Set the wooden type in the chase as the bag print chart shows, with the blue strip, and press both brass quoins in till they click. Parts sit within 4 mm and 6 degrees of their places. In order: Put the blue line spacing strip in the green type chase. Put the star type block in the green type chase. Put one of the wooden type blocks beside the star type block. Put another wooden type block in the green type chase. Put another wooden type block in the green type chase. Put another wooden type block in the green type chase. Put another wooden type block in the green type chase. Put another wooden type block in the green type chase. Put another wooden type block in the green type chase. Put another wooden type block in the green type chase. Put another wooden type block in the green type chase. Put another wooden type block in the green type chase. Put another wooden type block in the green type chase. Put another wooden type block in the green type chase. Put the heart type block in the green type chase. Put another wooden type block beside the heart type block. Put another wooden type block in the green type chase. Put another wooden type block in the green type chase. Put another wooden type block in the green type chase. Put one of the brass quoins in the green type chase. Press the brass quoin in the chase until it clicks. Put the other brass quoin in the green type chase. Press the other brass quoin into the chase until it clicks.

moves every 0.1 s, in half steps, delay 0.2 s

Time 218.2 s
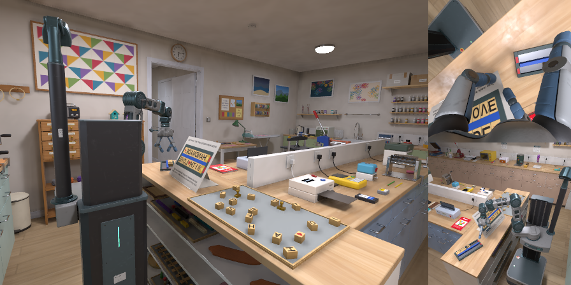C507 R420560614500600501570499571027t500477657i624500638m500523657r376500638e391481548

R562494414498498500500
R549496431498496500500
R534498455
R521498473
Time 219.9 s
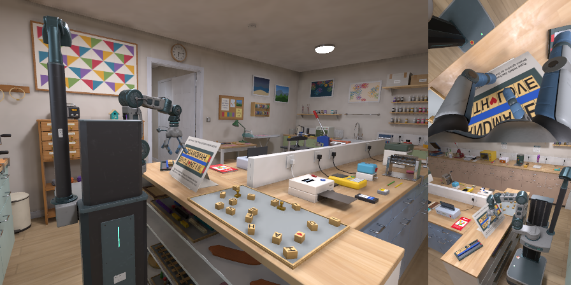C507 R439558587500600500569500573027t500477657i624500638m500523657r376500638e393481532

B473500500
B463500499
B454500499
B447500499
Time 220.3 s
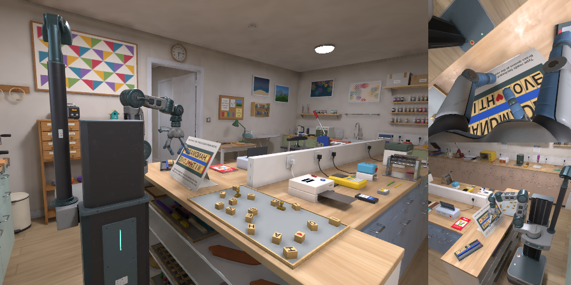C507 R444558580500600500569500573027t500477657i624500638m500523657r376500638e397481527

B441500499
B437500499
B435500500
B435500500
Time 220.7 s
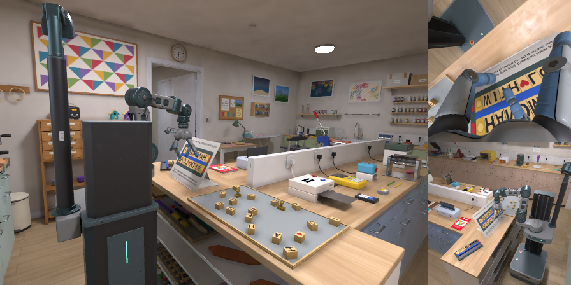C507 R459558560500600500569500572027t500477657i624500638m500523657r376500638e411481508

B437500499
B442500499
B448500499
B456500499
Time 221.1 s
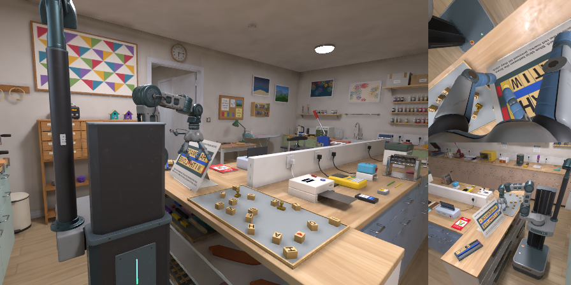C507 R476558537500600500569500572027t500477657i624500638m500523657r376500638e428481486

B465500499
B475500500
B486500500
hold
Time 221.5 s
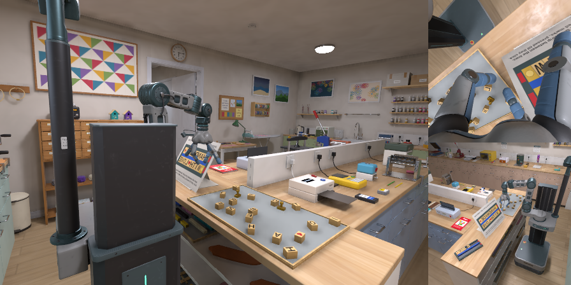C507 R487558523500600500569500572027t500477657i624500638m500523657r376500638e441481470

hold
hold
hold
R511502492
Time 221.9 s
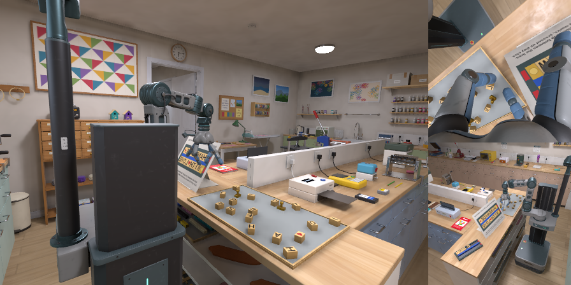C507 R488558521500600500569500572027t500477657i624500638m500523657r376500638e443481467

R525504483
R548508466500502500500
R570510451500504500500
R586514442500506500500
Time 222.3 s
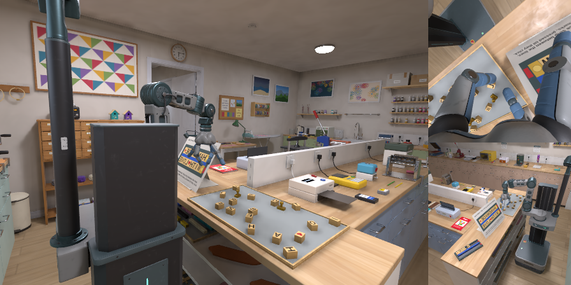C507 R492559519500600500569500572027t500477657i624500638m500523657r376500638e444481467

R598516440500510500500
R603520443500520498500
R604522449500532498500
R602526457500548498500
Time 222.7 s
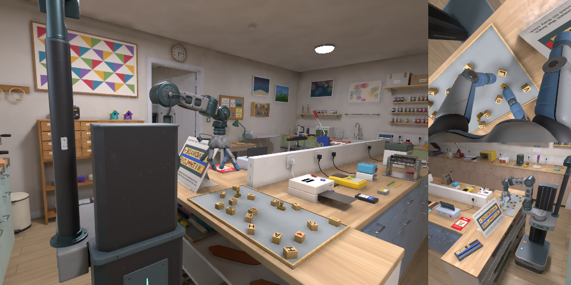C507 R511562507499600500574501568027t500477657i624500638m500523657r376500638e452481466

R599526464500560498500
R594526471500566498500
R587526477500566498500
R584526481500566498500
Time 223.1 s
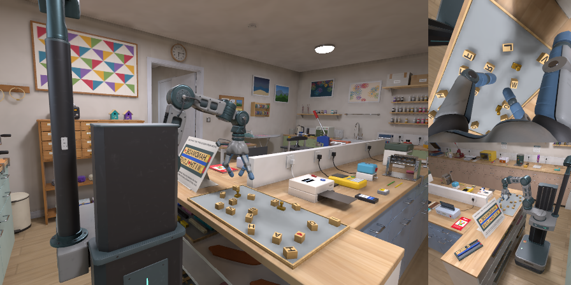C507 R532567498499600500593501537027t500477657i624500638m500523657r376500638e467482469

R582524484500568498500
R580524482500568498500
R580524482500566498500
R578522484500564498500
